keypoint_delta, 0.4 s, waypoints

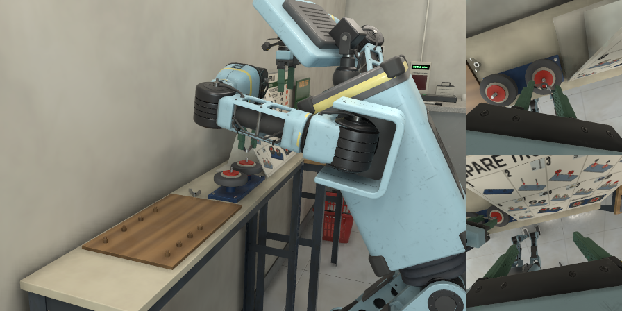R 182 136 1534, 0 100 0, 38 0 93, 110. L 52 304 1365, -5 100 7, 79 0 61, 39. Base. Camera 421, 1 24 97, 100 -2 0

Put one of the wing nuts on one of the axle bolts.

R500500500 L500520500492500494507500506 B500500500
